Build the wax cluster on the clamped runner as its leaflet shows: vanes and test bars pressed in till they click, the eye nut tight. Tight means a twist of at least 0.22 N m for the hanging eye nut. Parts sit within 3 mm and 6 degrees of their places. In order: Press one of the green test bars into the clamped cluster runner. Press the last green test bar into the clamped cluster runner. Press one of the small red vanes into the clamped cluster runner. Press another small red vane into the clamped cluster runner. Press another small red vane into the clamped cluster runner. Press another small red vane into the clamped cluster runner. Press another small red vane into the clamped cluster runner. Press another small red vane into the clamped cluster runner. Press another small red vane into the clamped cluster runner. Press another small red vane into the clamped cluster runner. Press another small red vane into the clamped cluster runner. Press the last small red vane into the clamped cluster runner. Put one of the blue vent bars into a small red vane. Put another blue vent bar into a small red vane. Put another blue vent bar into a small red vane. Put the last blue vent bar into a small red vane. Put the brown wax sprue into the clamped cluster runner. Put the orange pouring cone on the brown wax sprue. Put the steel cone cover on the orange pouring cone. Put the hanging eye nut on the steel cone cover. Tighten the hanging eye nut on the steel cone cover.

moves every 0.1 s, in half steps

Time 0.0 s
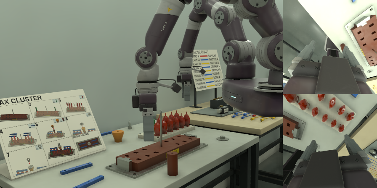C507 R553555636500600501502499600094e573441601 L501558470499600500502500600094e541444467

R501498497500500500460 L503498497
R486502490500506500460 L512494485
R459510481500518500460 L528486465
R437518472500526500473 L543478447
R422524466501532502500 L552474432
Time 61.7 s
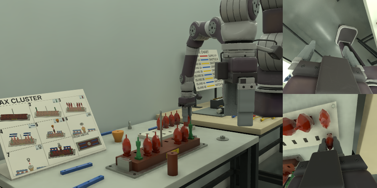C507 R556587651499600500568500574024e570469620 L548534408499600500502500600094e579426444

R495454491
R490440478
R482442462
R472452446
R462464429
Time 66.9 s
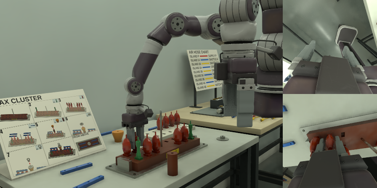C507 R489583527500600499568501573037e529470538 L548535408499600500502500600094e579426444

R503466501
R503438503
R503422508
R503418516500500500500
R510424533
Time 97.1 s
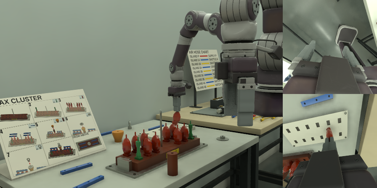C507 R542571643499600502568499573004e563457610 L548534408499600500502500600094e579426444

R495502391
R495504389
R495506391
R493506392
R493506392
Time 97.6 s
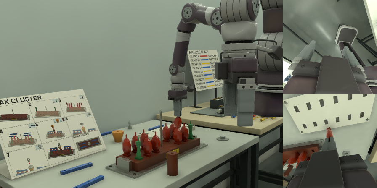C507 R540573614499600501568499573004e557451596 L548534408499600500502500600094e579426444

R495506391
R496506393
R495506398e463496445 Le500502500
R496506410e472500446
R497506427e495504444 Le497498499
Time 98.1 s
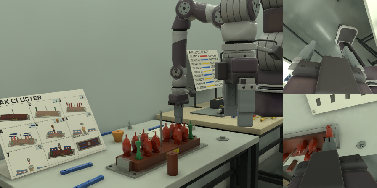C507 R537575587498600501568501573004e549449581 L548535408499600500502500600094e579427444

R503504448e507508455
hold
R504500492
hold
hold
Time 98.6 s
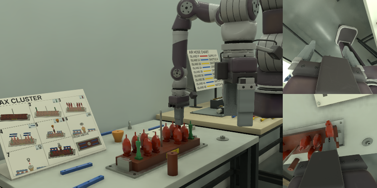C507 R537576580498600501568501573004e549450576 L548534408499600500502500600094e579426444

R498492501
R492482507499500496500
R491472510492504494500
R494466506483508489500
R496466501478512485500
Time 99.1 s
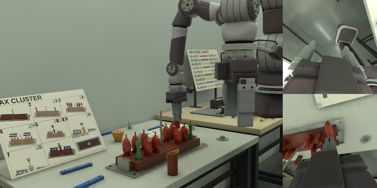C507 R535570582503600494570502571004e551447577 L548534408499600500502500600094e579426444

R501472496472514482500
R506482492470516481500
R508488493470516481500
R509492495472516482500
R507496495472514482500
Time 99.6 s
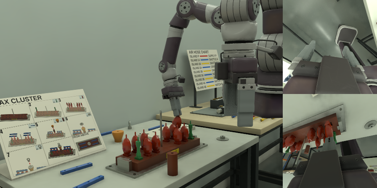C507 R536565580517593467581507559004e550449585 L548534408499600500502500600094e579426444

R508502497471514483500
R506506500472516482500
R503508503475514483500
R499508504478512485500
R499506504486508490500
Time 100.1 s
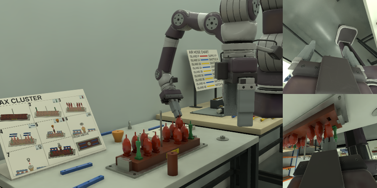C507 R537567580525578442589506546004e545460597 L548534408499600500502500600094e579426444

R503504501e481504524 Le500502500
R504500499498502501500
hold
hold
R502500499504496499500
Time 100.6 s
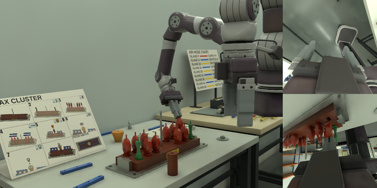C507 R537567581524576439590506544004e543461600 L548534408499600500502500600094e579426444

R501502502509492495500
R501504504511494494500
R503506501508496497500
R502504499
hold
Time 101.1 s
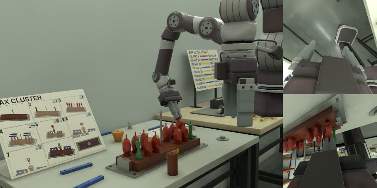C507 R537569581530578445588501548004e541461597 L548534408499600500502500600094e579426444

hold
R503500501
R501502502
R500502500
R502504499
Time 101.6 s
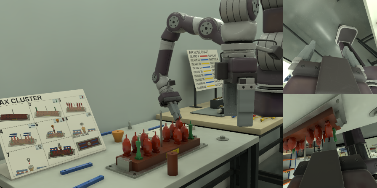C507 R537569581530578445588501548004e541461598 L548534408499600500502500600094e579426444

R502504499
R502504499
hold
hold
hold
R502504499
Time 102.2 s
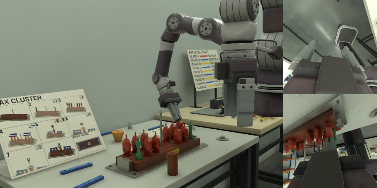C507 R537570581530578445588501548004e541462598 L548534408499600500502500600094e579426444

R502512499
R502514499
R504510499
R503508497
hold
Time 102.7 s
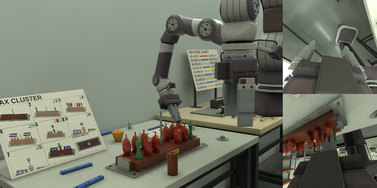C507 R537572581530578445588501548004e540464599 L548534408499600500502500600094e579426444

hold
hold
R504502499
R502498499
R502496499
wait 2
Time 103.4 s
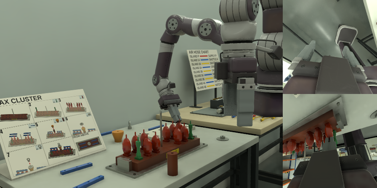C507 R537572581530578445588501548004e540464598 L548534408499600500502500600094e579426444

R502496499500500500533
hold
R502498499
hold
R501498504501498502500
